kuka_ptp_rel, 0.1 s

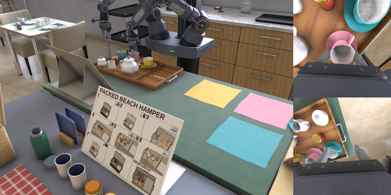R joints 16 17 -16 108 -18 46 -5, 368 -418 182, 0 0 -100, -25 -97 0, 81. L joints -45 70 16 89 -38 46 21, 305 -196 74, 0 -1 -100, -90 -43 0, 71. Torso joints 575. Base. Camera 1552 976 711, -65 -56 -51, -64 77 -3

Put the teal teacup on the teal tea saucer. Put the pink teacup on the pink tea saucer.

L: PTP_REL {A1 -0.01, A2 0.21, A3 -0.11, A4 -0.02, A5 -0.08, A6 -0.21, A7 0.04}
L: GRIP(60.8)
